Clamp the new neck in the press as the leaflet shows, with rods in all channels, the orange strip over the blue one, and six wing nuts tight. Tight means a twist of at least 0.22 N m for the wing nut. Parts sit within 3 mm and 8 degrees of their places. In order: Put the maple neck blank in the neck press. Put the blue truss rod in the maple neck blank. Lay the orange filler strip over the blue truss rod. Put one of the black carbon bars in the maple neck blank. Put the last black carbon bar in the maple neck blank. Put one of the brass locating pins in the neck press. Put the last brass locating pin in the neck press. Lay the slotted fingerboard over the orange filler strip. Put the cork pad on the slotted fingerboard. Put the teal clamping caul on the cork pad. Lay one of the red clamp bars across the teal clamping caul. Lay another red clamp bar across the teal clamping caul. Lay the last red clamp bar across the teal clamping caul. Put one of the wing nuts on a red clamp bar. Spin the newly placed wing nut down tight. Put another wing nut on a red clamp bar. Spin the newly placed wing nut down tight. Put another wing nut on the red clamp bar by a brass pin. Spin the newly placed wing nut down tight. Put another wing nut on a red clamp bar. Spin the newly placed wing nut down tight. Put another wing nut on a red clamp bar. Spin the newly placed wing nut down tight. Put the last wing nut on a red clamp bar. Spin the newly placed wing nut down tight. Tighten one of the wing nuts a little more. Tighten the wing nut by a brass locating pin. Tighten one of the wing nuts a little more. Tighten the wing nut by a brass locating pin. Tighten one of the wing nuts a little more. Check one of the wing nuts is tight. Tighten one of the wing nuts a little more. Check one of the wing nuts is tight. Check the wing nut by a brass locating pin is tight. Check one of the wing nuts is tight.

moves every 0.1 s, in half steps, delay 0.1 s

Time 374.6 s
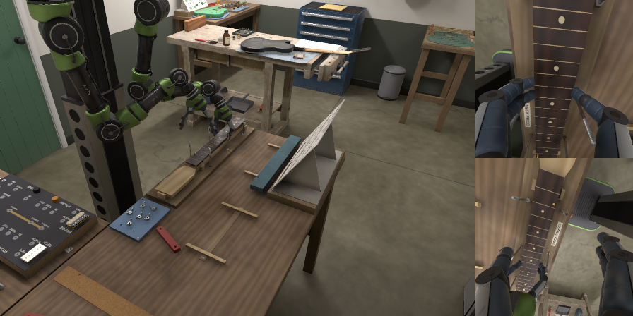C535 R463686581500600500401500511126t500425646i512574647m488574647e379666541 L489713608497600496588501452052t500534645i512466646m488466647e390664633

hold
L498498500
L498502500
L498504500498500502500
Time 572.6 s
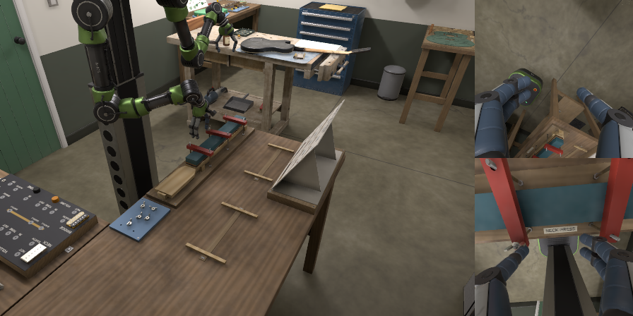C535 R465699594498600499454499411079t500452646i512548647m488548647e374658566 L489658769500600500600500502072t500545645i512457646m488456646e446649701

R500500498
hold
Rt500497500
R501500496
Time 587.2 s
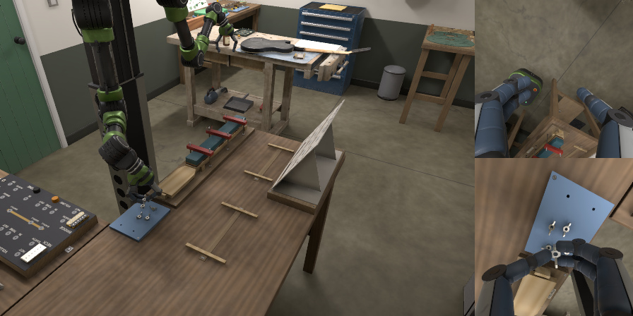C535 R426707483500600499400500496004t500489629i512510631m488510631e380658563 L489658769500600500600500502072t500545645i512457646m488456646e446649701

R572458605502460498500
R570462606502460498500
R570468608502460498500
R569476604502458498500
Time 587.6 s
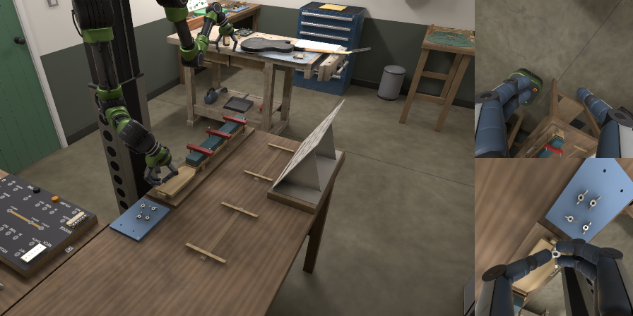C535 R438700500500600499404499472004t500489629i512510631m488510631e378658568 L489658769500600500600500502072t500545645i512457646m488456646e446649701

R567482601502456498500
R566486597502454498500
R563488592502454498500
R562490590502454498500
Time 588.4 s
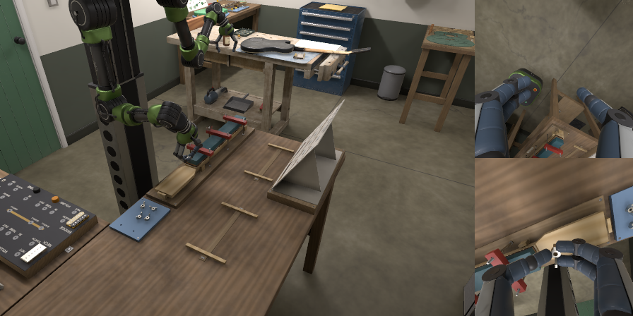C535 R460695532500600499431499428004t500489629i512510631m488510631e378658567 L489658769500600500600500502072t500545645i512457646m488456646e446649701

R554494588502454500500
R553498590502454500500
R553498592502454498500
R552500596502454498500
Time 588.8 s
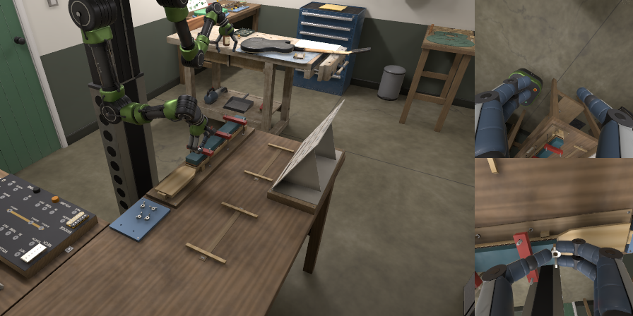C535 R470694547500600499453499412004t500489629i512510631m488510631e383658565 L489658769500600500600500502072t500545645i512457646m488456646e446649701

R551500600502452498500
R553504602502452498500
R554506605502454498500
R558508608502454498500
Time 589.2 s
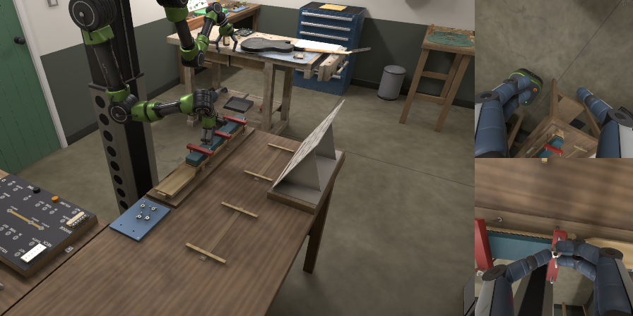C535 R479695564500600500479500402004t500489629i512510631m488510631e391657564 L489658769500600500600500502072t500545645i512457646m488456646e446649701

R557508611502454500500
R555508609500456500500
R548508603500458498500
R540508587502466498500t500503499i500496498
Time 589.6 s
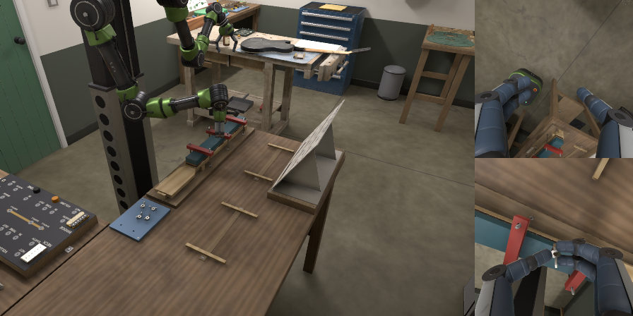C535 R489697583500600500505500400004t500489629i512510631m488510631e403655566 L489658769500600500600500502072t500545645i512457646m488456646e446649701

R530506566502474498500
R517504541502484498500
hold
hold
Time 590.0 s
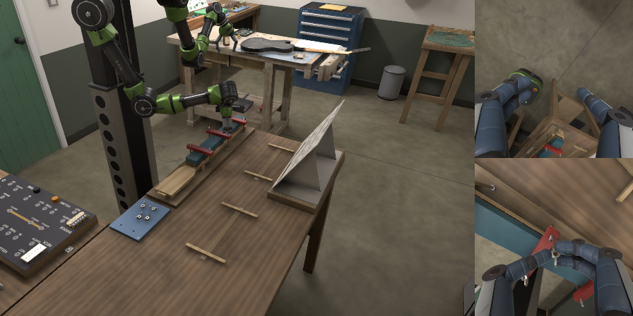C535 R494698593500600500519500402004t500488629i512510630m488510631e411652569 L489658769500600500600500502072t500545645i512457646m488456646e446649701

hold
hold
hold
R502500502502500500500
R505502503506500501500
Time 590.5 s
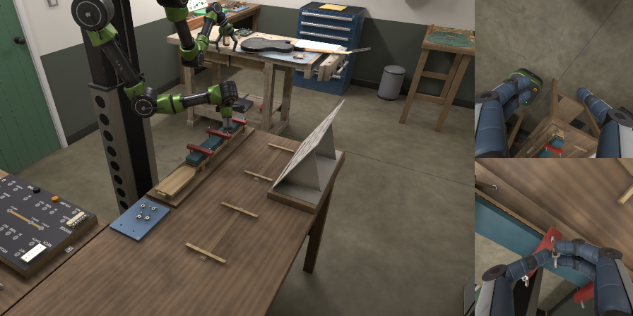C535 R494698594501600501520501402004t500488629i512510630m488510631e411652569 L489658769500600500600500502072t500545645i512457646m488456646e446649701

R507504504510500502500
R507506504512500503500
R505506503512500501500
R503506503512500501500
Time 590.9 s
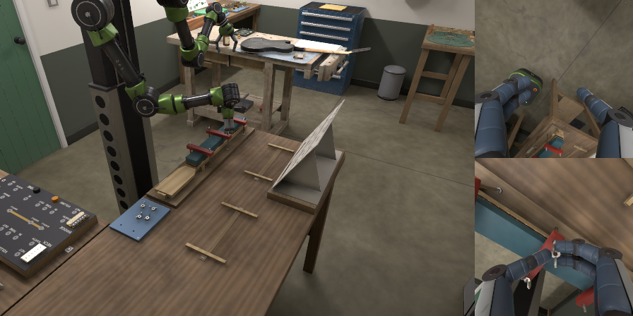C535 R496699595499600506520506402004t500488629i512510630m488510631e413651569 L489658769500600500600500502072t500545645i512457646m488456646e446649701

R500504500510500502500
hold
R496500499504500501500
R496500499
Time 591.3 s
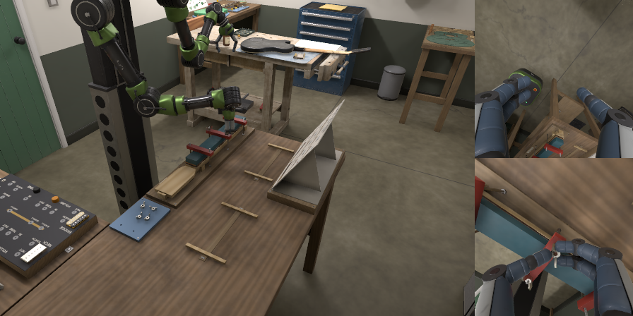C535 R496700595498599511520511403004t500488629i512510630m488510631e414651568 L489658769500600500600500502072t500545645i512457646m488456646e446649701

hold
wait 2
R498500500
R496502499
R496504499
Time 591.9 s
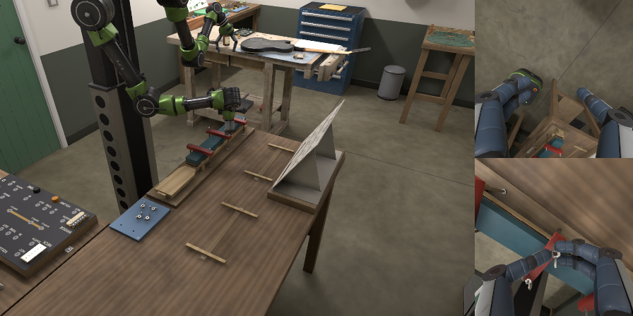C535 R496700595498599512520512403004t500488629i512510630m488510631e414651568 L489658769500600500600500502072t500545645i512457646m488456646e446649701

R496504499
R496504499
R498504500
hold
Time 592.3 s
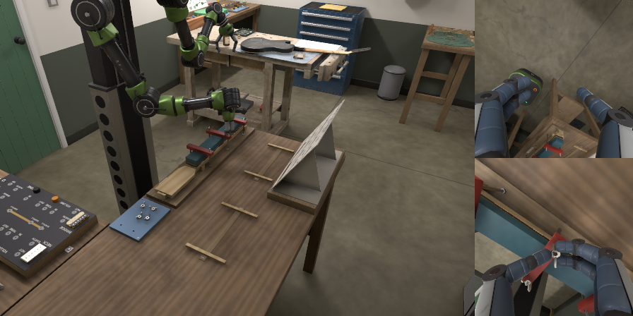C535 R496701595498599512520512403004t500488629i512510630m488510631e414651568 L489658769500600500600500502072t500545645i512457646m488456646e446649701

R498502500
R496502499
R497504497
R497506497
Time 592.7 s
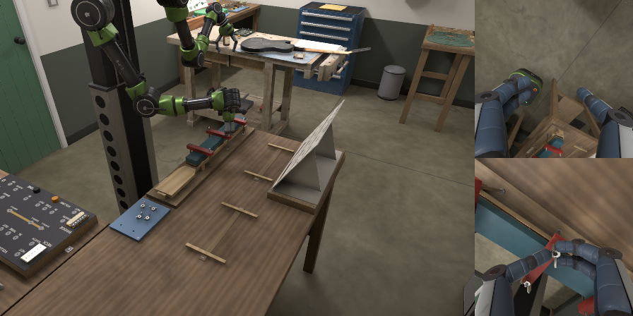C535 R496701595498599512520512403004t500488629i512510630m488510631e414651568 L489658769500600500600500502072t500545645i512457646m488456646e446649701

R497506497
R496506499
R496506499
R496506499
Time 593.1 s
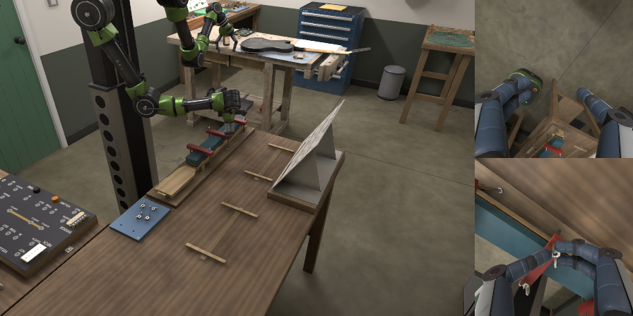C535 R496703595498599512520512403004t500488629i512510630m488510631e414651568 L489658769500600500600500502072t500545645i512457646m488456646e446649701

R496506499
hold
R496502499t500504497i500497498m500497499
R496498499
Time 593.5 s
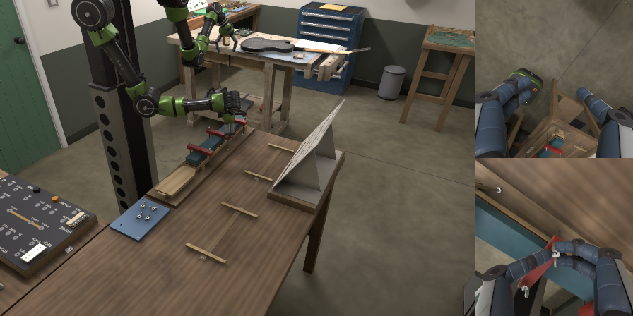C535 R496704595498599511520512403004t500489629i512510630m488510631e414651568 L489658769500600500600500502072t500545645i512457646m488456646e446649701

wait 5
R496498499500514500500
R498498500500530500500
R498498500500542500500
R498498500500546498500
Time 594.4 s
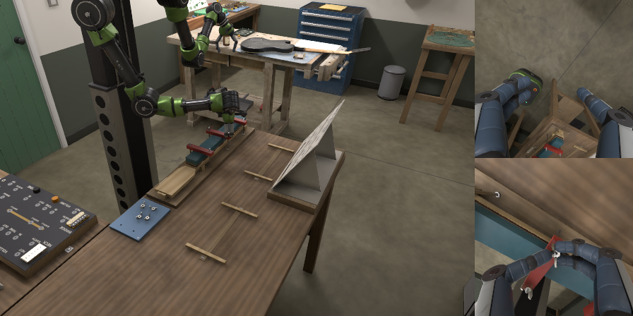C535 R496704595499599511510512401004t500489629i512510630m488510631e413652568 L489658769500600500600500502072t500545645i512457646m488456646e446649701

R498498500500548498500
R498498500500548498500t500503499i500498499
R498498500500548498500
R498498500500546500500
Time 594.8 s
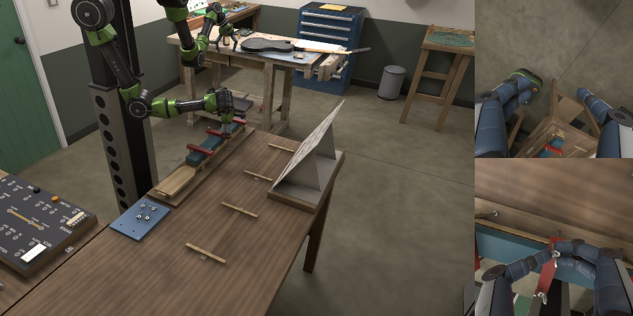C535 R496704595502599511483511402004t500489629i512509630m488510631e406654568 L489658769500600500600500502072t500545645i512457646m488456646e446649701

R498500500500546500500
R498500500500546500500i500499499
R498500500500548498500m500497499
R498500500500548498500
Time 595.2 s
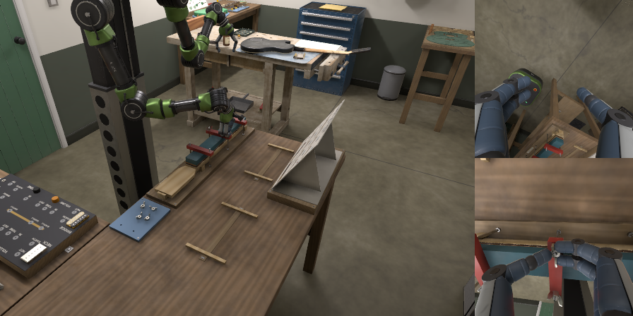C535 R496704595505599510458511410004t500489629i512509630m488510631e401655568 L489658769500600500600500502072t500545645i512457646m488456646e446649701

R498500500500546498500
R498500500500546498500m500497498
R498500500500546500500i500498499m500496498
R498500502498546500500t500504498
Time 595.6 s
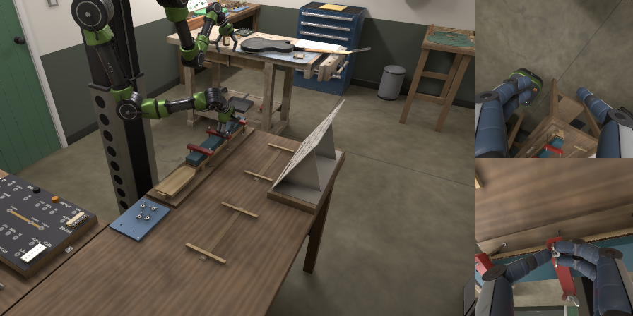C535 R497704595508599509435512425004t500489629i512510630m488510631e396657568 L489658769500600500600500502072t500545645i512457646m488456646e446649701

R498500500498546500500
R498500500500544498500
R498500500500532498500
hold
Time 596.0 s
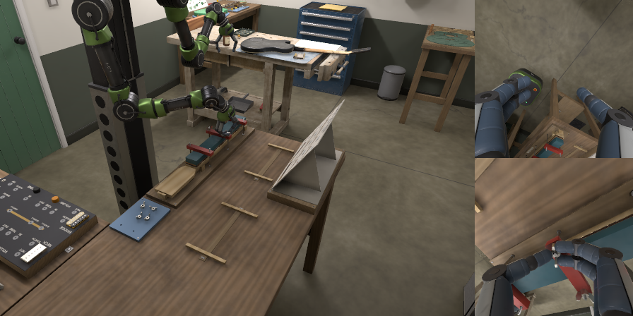C535 R497704595510599506418512444004t500489629i512510630m488510631e392657568 L489658769500600500600500502072t500545645i512457646m488456646e446649701

hold
hold
hold
R498498500t500502499
R498494500498496502500t500501500i500499500m500499500
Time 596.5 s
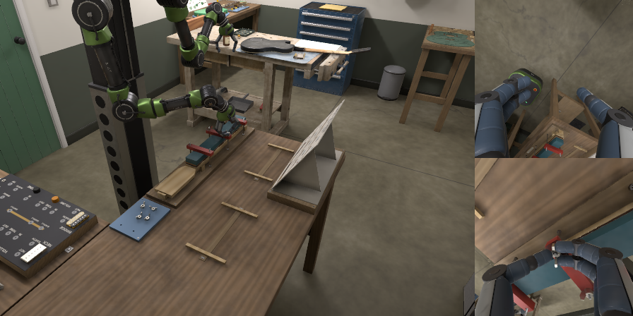C535 R497704595510599506416512448004t500489629i512510630m488510631e391657568 L489658769500600500600500502072t500545645i512457646m488456646e446649701

R495488495497484503500t500499500i500501500m500501500
R494482488495474505500t500498500i500502500m500502500
R492476480495466505500t500496500i500504500m500504500
R490476473495462505500t500492500i500508500m500509500
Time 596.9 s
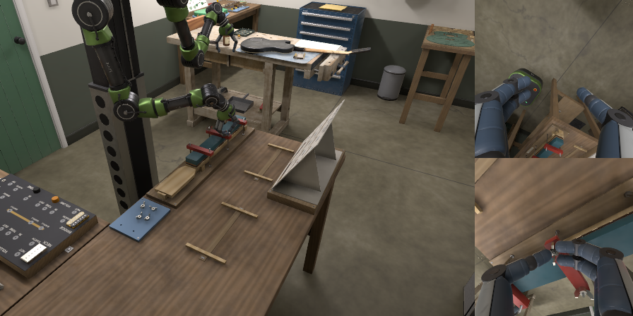C535 R496702594508600505421509440006t500488629i512511630m488511631e392657569 L489658769500600500600500502072t500545645i512457646m488456646e446649701

R489482469494460507500t500484500i500516500m500516499
R489488469494460507500t500478506i500522506m500522504
R490494473494462507500t500474516i500523515m500526515
R491496477494464507500t500480515i500523516m500522515
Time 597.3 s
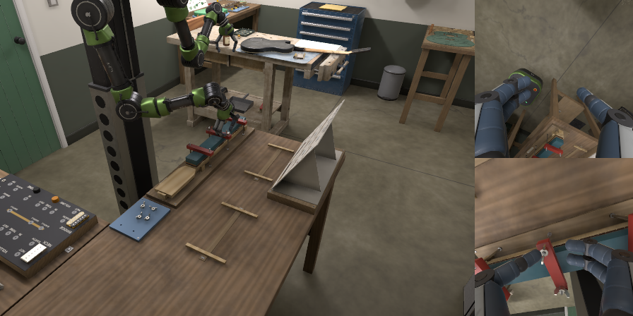C535 R495699589504600503436504423041t500470632i512528633m488529633e396657568 L489658769500600500600500502072t500545645i512457646m488456646e446649701

R491498484495468505500i500515510
R494498488495474505500t500493503i500508503m500506503
Rt500496501i500503501
R497498497500492502500
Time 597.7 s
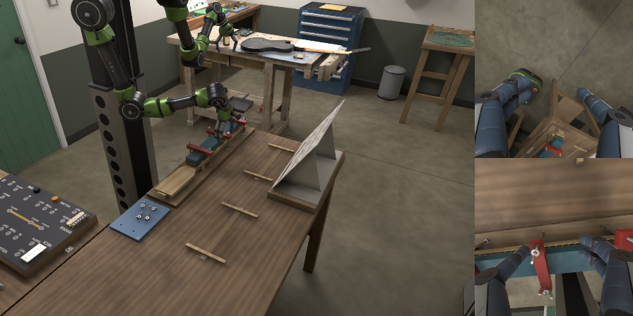C535 R494699586501600500451500413077t500453645i512547646m488547646e399656567 L489658769500600500600500502072t500545645i512457646m488456646e446649701

hold
hold
hold
R498500489
R500500482
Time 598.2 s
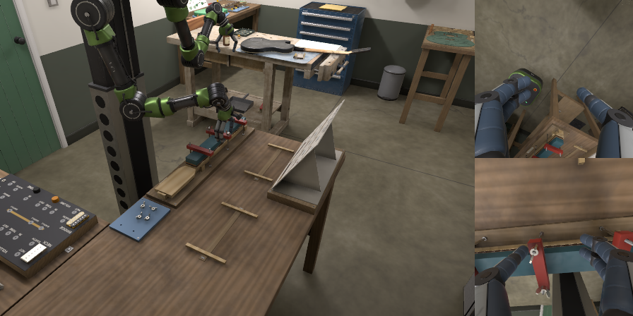C535 R494699586500600500453500412079t500451645i512548647m488548647e400656567 L489658769500600500600500502072t500545645i512457646m488456646e446649701

R497500477
R495500476
R489500477
R484498480
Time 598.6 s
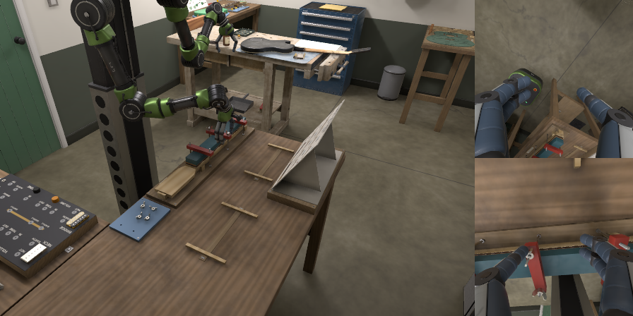C535 R494699583500600500453500412080t500451645i512548647m488548647e400656567 L489658769500600500600500502072t500545645i512457646m488456646e446649701

R479498485
R474498488
R470500495t500505501
R469500501t500506501
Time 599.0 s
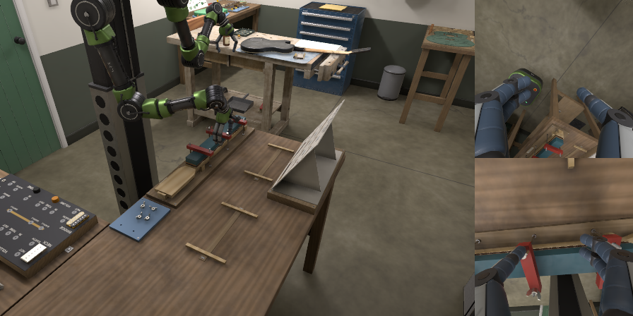C535 R492699581500600500452500412084t500447645i512548647m488548647e398656566 L489658769500600500600500502072t500545645i512457646m488456646e446649701

R467500511t500509501
R465500519t500511501
R465502527t500512501
R466502531t500513500
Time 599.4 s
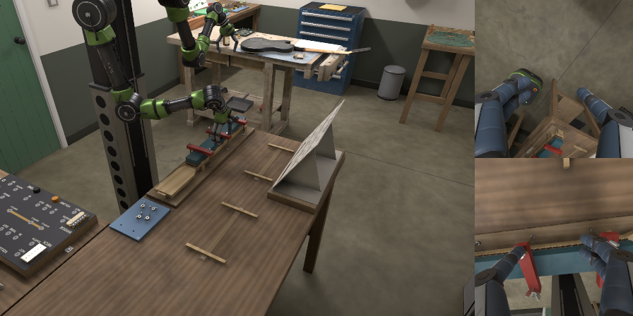C535 R491699580502600499449500414086t500445645i512548647m488548647e394657566 L490658768499600500600501502072t500545645i512457646m488456646e446649701

R469504536t500512500
R473504539t500511500
R479504538
R484504535t500506499
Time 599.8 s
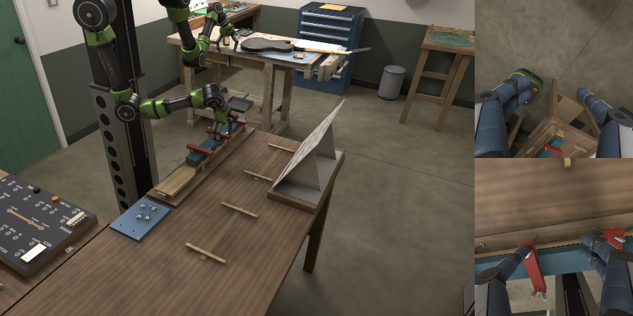C535 R492699583503600498446500416077t500453646i512548647m488548647e394657567 L490658768499600501600501502072t500545645i512457646m488456646e446649701

R487506530t500502499
R491506523t500499499
R506506501t500498500
R514508491t500495501
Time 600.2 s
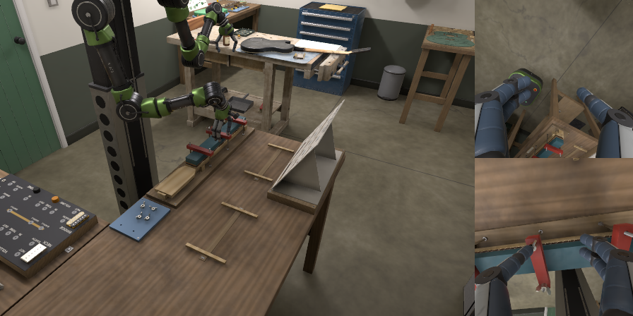C535 R491698587502600499449500414071t500460645i512548647m488548647e396656567 L488658769500600500600500502072t500545645i512457646m488456646e445649701

R516508483t500493501
R514504476t500494501
R504502474
R496498474t500498500
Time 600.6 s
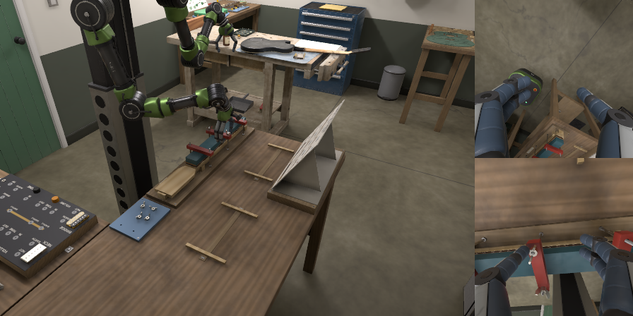C535 R494700585500600500452500412079t500452646i512548647m488548647e400656567 L489658769500600500600500502072t500545645i512457646m488456646e445649701

R488496479
R484496482
R478498487t500501500
R474500490t500504500
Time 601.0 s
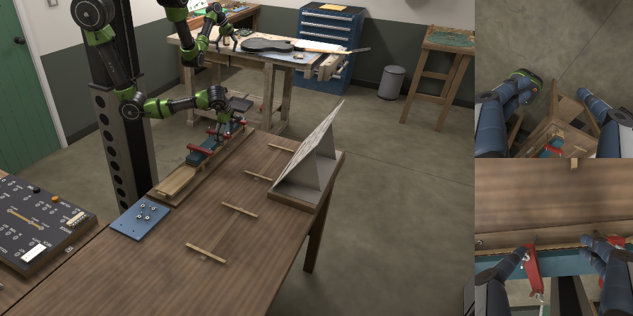C535 R493699581500600500452500412083t500448645i512548647m488548647e399656566 L489658769500600500600500502072t500545645i512457646m488456646e446649701

R470500495
R469500503t500505500
R466502513t500506500
R466502521t500507500
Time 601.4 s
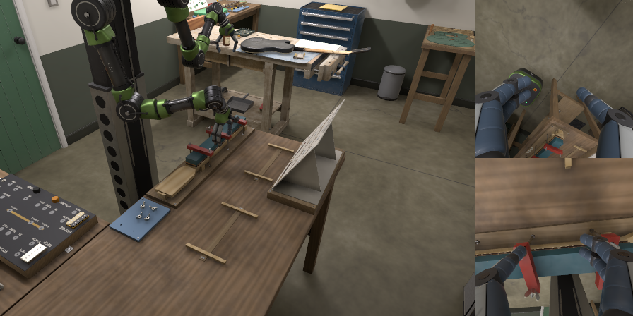C535 R491699580501600500451500413083t500447645i512548647m488548647e396656566 L490658768500600500600500502072t500545645i512457646m488456646e446649701

R467502529
R467502536t500507500
R473502539
R497500532t500497501
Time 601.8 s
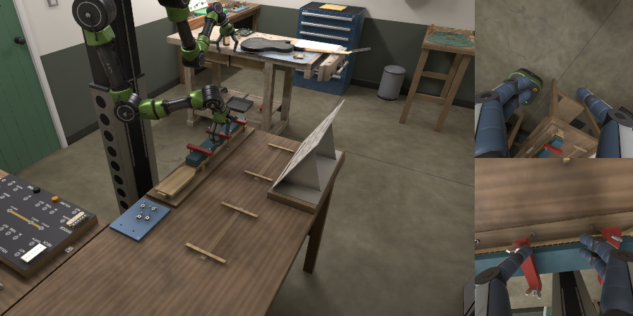C535 R488699582500600500449500414073t500458645i512548647m488548647e393657567 L490658768500600501600500502072t500545645i512457646m488456646e446649701

R515500522t500495501
R526502514t500493501
R525502506t500492500
R525500499t500492500
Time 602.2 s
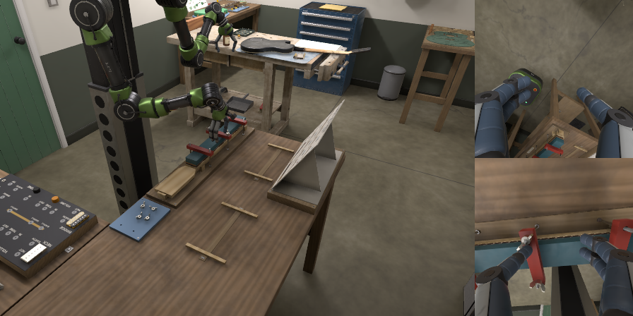C535 R488699587500600500452500412074t500457646i512548647m488548647e395657567 L488658769500600500600500502072t500545645i512457646m488456646e445649701

R525498491t500493499
R520498486
R515498479
R510498476
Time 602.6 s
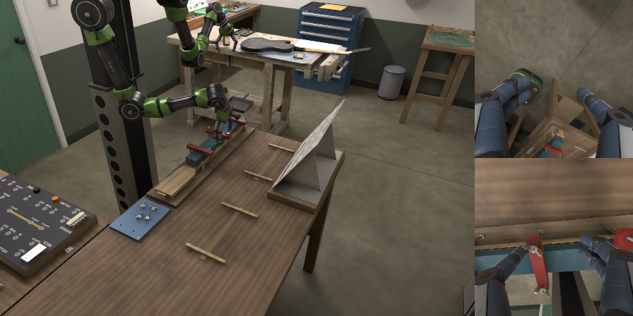C535 R493700587500600500453500412083t500448645i512548647m488548647e399656567 L489658769500600500600500502072t500545645i512457646m488456646e446649701

R504498474t500501500
R498500475t500503500
R489500475t500504500
R483500478t500505500
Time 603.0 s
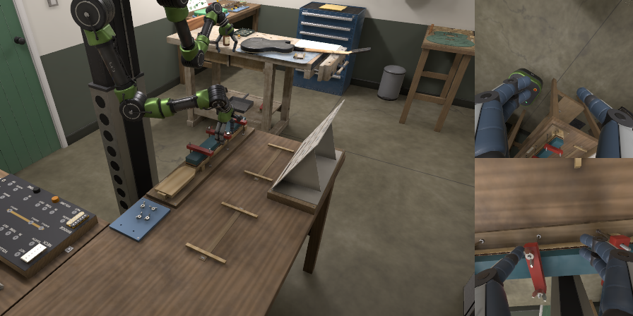C535 R494700583500600500453500412085t500446645i512548647m488548647e400656567 L489658769500600500600500502072t500545645i512457646m488456646e446649701

R475498484t500506501
R472498489t500507501
R470500497
R468502505t500507500
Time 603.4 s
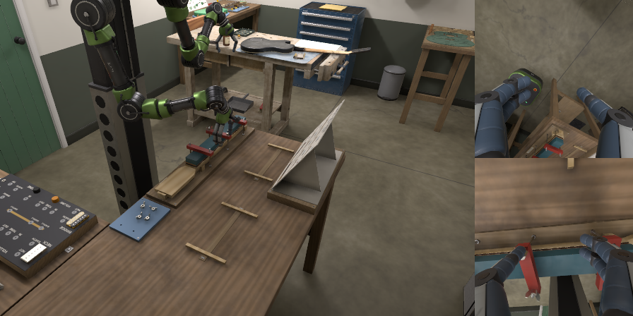C535 R492699580500600500452500412083t500448645i512548647m488548647e397656566 L489658769500600500600500502072t500545645i512457646m488456646e446649701

R466502513
R466502521t500508500
R478500526t500503500
R489500528
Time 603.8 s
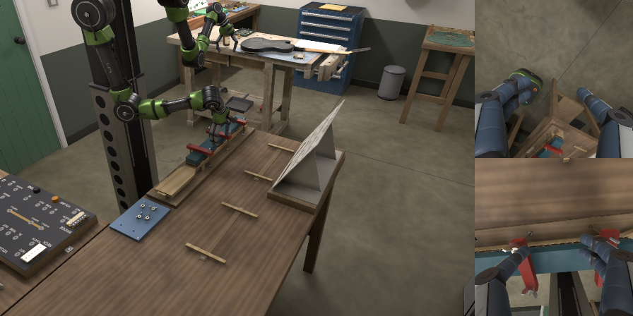C535 R488700581500600500451500413076t500455645i512548647m488548647e393657566 L489658768500600500600500502072t500545645i512457646m488456646e446649701

R500500527t500497500
R507500524t500495501
R514500522t500494501
R516500518t500492500
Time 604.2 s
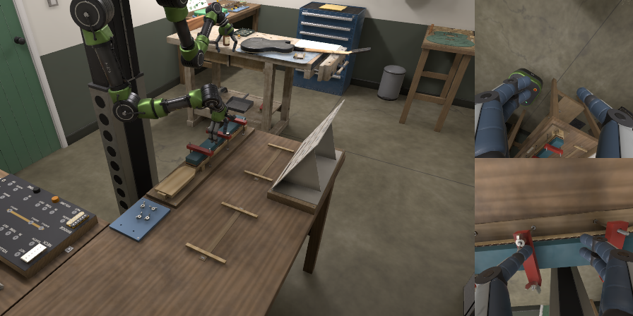C535 R487700585500600500452500412073t500458645i512548647m488548647e394657567 L489658769500600500600500502072t500545645i512457646m488456646e446649701

R522502511t500489500
R528502504t500486500
R530502495t500486499
R527500488t500490499
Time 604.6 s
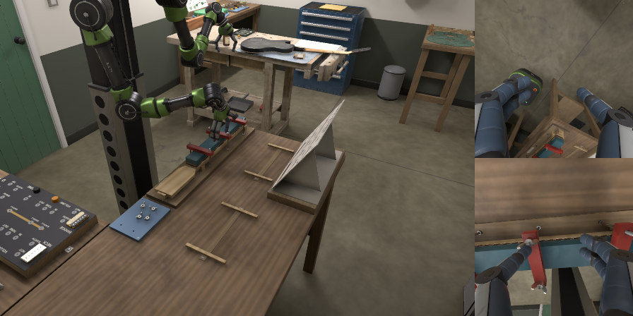C535 R490699587500600500453500412077t500453646i512548647m488548647e397656567 L488658769500600500600500502072t500545645i512457646m488456646e446649701

R519498480
R509498477t500498500
R500500484t500502500
R496500491t500505501
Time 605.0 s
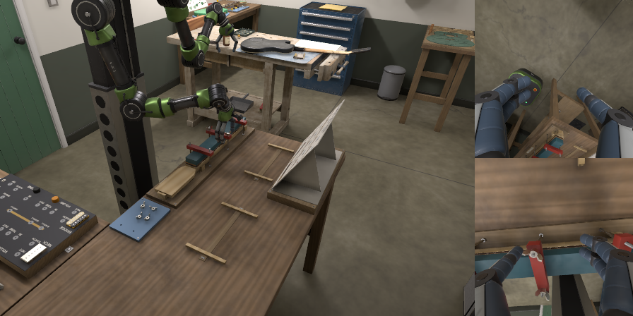C535 R494700585500600500453500412089t500442645i512548647m488548647e400656567 L489658769500600500600500502072t500545645i512457646m488456646e446649701

Rt500507501
Rt500510501
R495500497t500511501
Rt500513501
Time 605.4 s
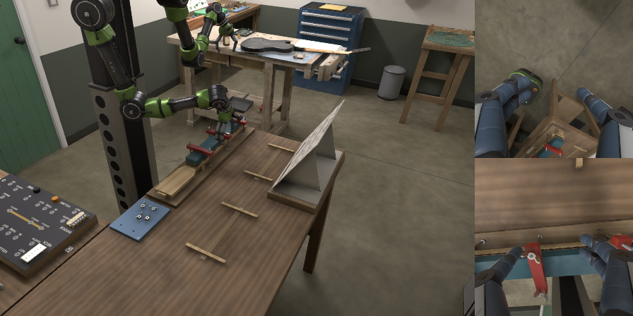C535 R495700584500600500452500412089t500442645i512548647m488548647e400656567 L489658769500600500600500502072t500545645i512457646m488456646e446649701

Rt500513501
Rt500514501
R493500494t500515500
R494498488t500516500
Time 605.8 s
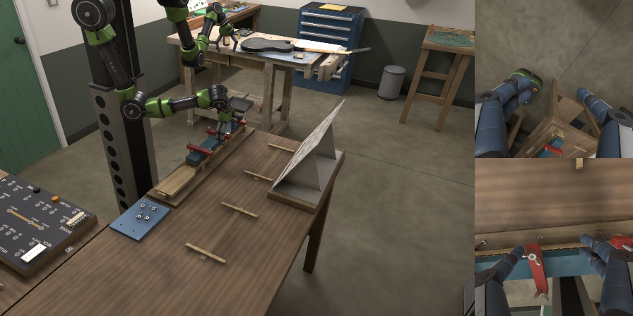C535 R495700584500600500452500412086t500445645i512548647m488548647e400656567 L489658769500600500600500502072t500545645i512457646m488456646e446649701

R491496484t500516500
R488494481t500515500
R483494484t500514500
R478494487t500510500
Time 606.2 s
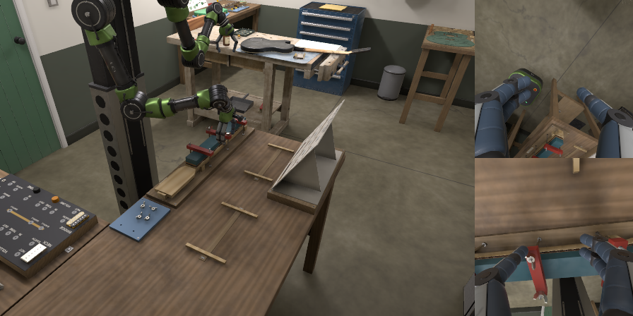C535 R496699582501600500451500413078t500453645i512548647m488548647e401655566 L489658769500600500600500502072t500545645i512457646m488456646e446649701

R481496492t500504500
Rt500499500
Rt500492501
Rt500490500
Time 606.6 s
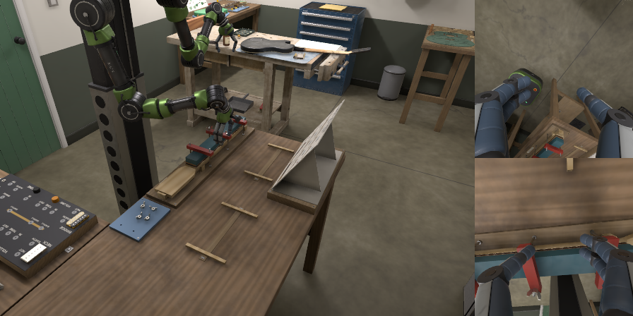C535 R493698580500600500452500412069t500462645i512548647m488548647e399656566 L489658769500600500600500502072t500545645i512457646m488456646e446649701

Rt500491500
Rt500492500
Rt500493500
Rt500490500
